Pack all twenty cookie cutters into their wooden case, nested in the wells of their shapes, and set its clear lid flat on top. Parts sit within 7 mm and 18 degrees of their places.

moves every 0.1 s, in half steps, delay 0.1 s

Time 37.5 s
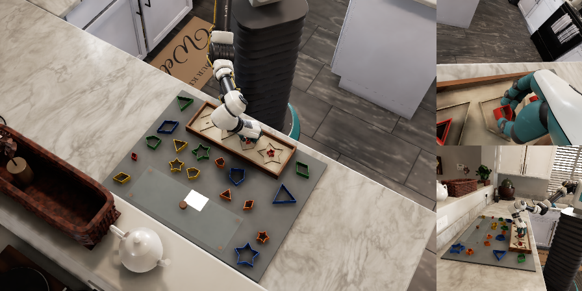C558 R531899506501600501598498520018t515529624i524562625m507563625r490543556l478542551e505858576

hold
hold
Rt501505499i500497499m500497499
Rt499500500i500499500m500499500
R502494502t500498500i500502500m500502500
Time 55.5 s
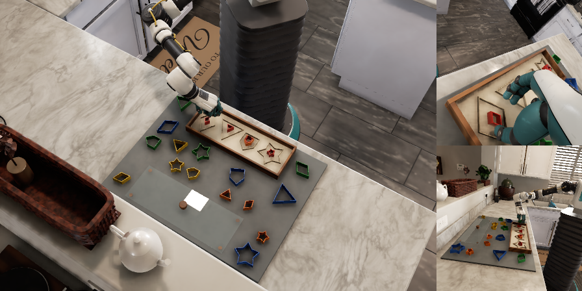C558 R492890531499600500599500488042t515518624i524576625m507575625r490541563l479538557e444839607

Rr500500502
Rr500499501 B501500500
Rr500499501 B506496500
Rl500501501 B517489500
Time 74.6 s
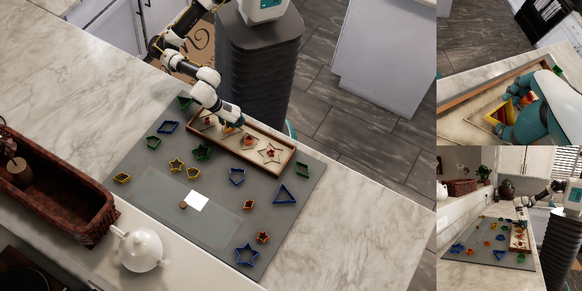C558 R513894520500600500600500495036t515521624i524572625m506573625r490543556l478542551e449860586

R504520503500502500500
R504520501500502500500
R504516501
hold
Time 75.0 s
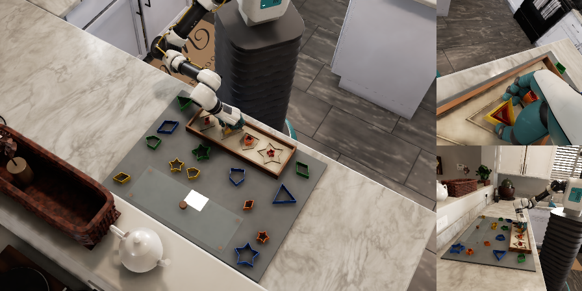C558 R514899521500600500600500493036t515521624i524572625m506573625r490543556l478542551e452863588

R502500500
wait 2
R502496500t501508499i499496499m501496499
Rt500503500i500499500m500499500
R502496500t500499500i500501500m500501500
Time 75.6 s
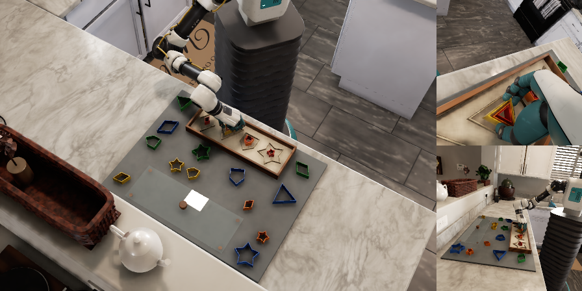C558 R514900521500600500600500493036t515521624i524572625m506573625r490543556l478542551e453864588

Rt500497500i500503500m500503500
R502496500t500495500i500505500m500505500
R504492501t500493500i500508500m500508500r500498503l501498502
R504478501m500506500r500498506l501497504
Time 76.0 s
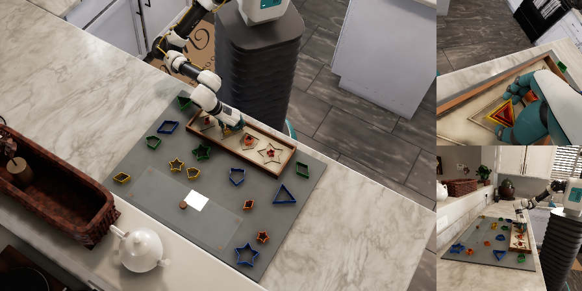C558 R513900521500600500600500493043t515518624i524575625m506576625r490543556l478542551e452864588

R502464498i500503500m500503500r500499505l500498504
R504462488500506500500r500499503l500499503
R506474475500512500500r500500502
R511486453500522500500r500500502l500500502
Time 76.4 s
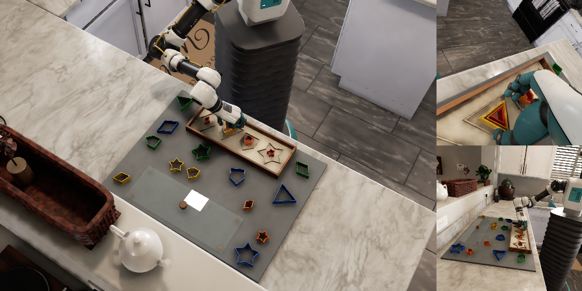C558 R514894520500600500600500492054t515513624i524581625m506581625r490541561l478540555e450860586

R514494433500532500500r500500502
R518498418500540500500r500500502l500500502
R518498408500546500500r500500502
R519498404500548502500r500500502l501500502
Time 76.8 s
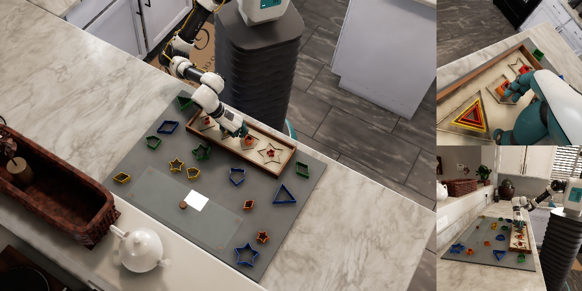C558 R516893507500600500596500471054t515512624i524581625m506581625r490541564l478540557e462868581

R517496403498548502500
R519496402498548502500
R517498403498548502500l500500501
R519498402498548502500
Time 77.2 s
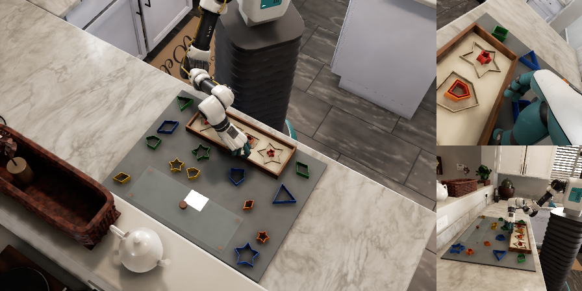C558 R519893487500600501581500441054t515512624i524581625m506581625r490541566l479539559e481873571

R517496403498548502500
R517496403498548502500
R517496403498548502500
R517496403498548502500
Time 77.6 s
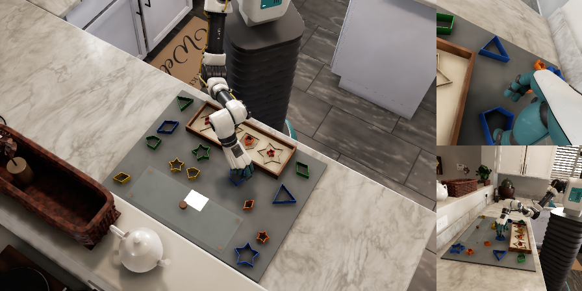C558 R523893466501600501556500417054t515512624i524581625m506581625r490541566l479539560e499869559

R516496405498548502500
R515500415498544502500
R513504425498538502500
R510518445498528502500
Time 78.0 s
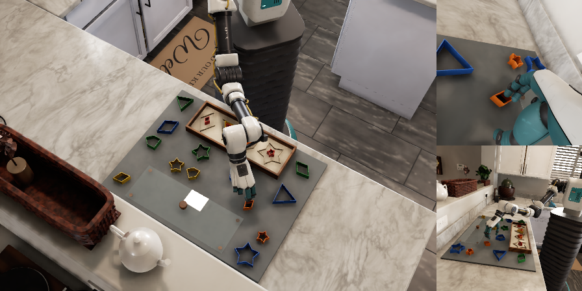C558 R526893447501600501526501403054t515512624i524581625m506581625r490541566l479539560e513858547

R507528465496518501500
R502522486
R500506498498504502500
hold
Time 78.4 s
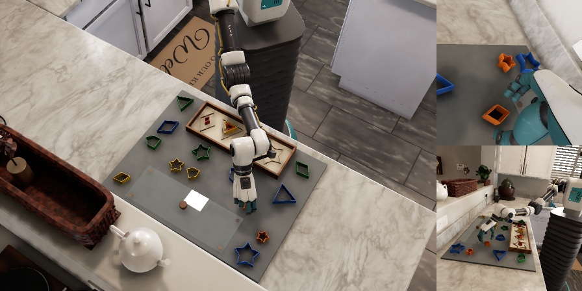C558 R528898438501600501512501401054t515512624i524581625m506581625r490541566l479539560e518849541

hold
hold
R500498502
Rt500505500i500495500m501495500
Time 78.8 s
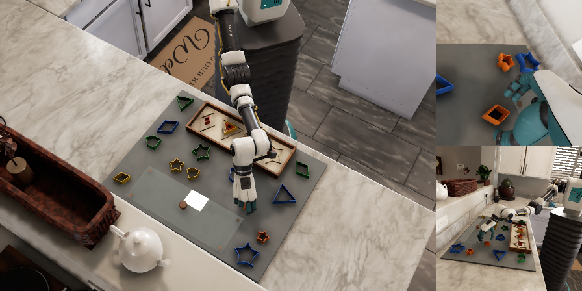C558 R528898438500600500511500401054t515512624i524581625m506581625r490541566l479539560e519849541

R499498504
R501500504t500505500i500495500m500495500
R501504504t500504500i500495500m500495500
R502504502t500504500i500495500m500495500
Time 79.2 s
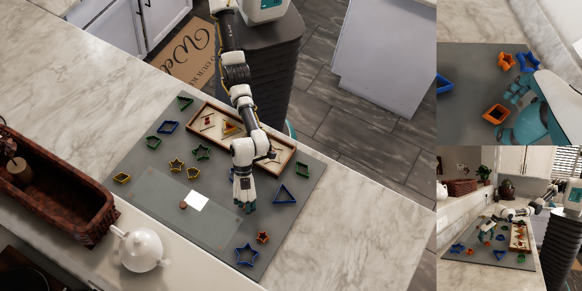C558 R528899438500600500511500401044t515517624i524575625m506576625r490541566l479539560e519849542

R501508504i500495500m500495500
R501512504t500504500i500495500m500495500
R499512504t500504500i500495500m500495500
R500506502t500504500i500495500m500495500
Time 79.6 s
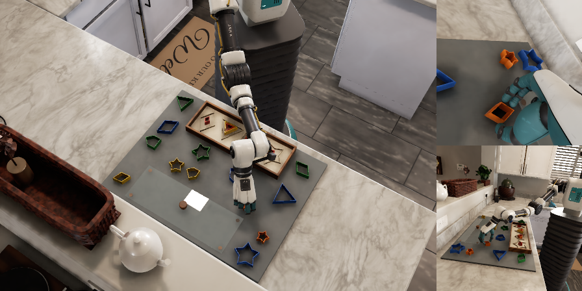C558 R528901438500600500511500401035t515521624i524570625m506571625r490541566l479539560e519849542

Rt500504500i500495500m500495500
Rt500504500i500495500m500495500
Rt500499500i500495500m500495500
Rt500503499i499499499m500499499
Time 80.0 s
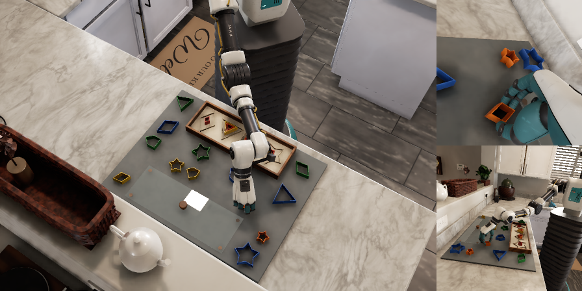C558 R527903438500600500511500401026t515524624i524565626m506565626r490541566l479539560e519849541

Rt501508498i499498499m500498498r500500499l500500498
Rt501514497i499498499m500498498r500500497
R501496504i499496499m500496499l501500497
R501496506i499494499m499495499r500500497
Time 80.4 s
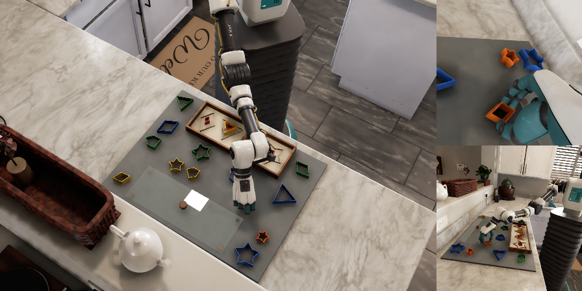C558 R527903438500600500511500401024t515526624i524564625m507565625r490541564l478539558e519849541

Ri499494498m499494498r500500497l501501498
Rl500500498
R499496504r499500497l500500498
Rl500500498
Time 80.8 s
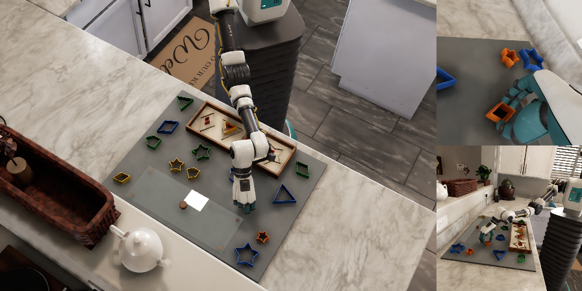C558 R527903438500600500511500401024t515526624i523564625m506564625r491541561l479540555e519850542

Rr500501497l500501498
R501484504
R501464504r500501498l500501498
R502440502
R502426502
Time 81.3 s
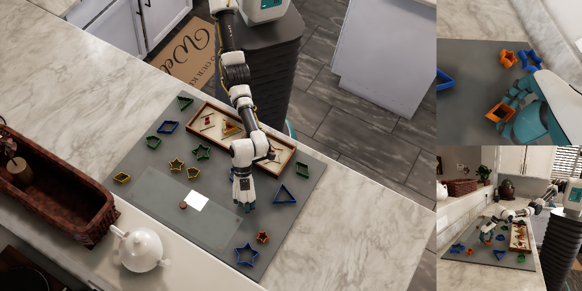C558 R527900438500600500511500401024t515526624i523564625m506564625r490541558l479541553e518850542

R501436504r500501499l500501499
R501464504
hold
hold
